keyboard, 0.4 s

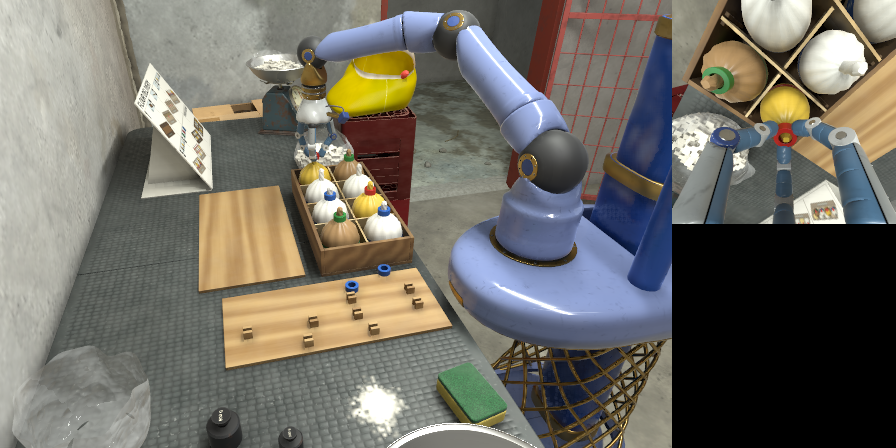R -60 501 1139, -2 100 -1, -91 -2 -41, 20, tips 0 -16 146, 16 9 145, -17 10 146. Base. Camera 632, -1 53 85, 100 1 0

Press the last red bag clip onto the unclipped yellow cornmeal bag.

> f17 x15
